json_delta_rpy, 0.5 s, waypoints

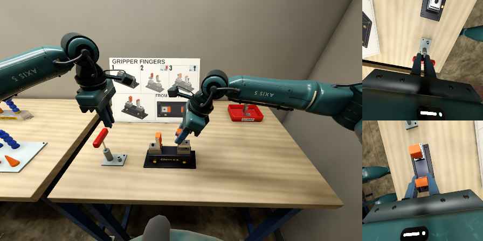R 457 -50 121, 7 43 -90, 99 -15 0, 24. L 496 165 177, 0 0 -100, -99 16 0, 9. Base. Head -8 39. Camera 114 -11 470, 77 -10 -63, -13 -99 0

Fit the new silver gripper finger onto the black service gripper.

{"right": {"position": {"x": -2.3, "y": 0.4, "z": -11.9}, "rotation": {"roll": 0.4, "pitch": 0.0, "yaw": 0.1}, "grip": 0.00}, "left": {"position": {"x": 0.0, "y": -0.4, "z": 0.1}, "grip": 0.00}, "head": {"pan": -0.2, "tilt": -0.1}}
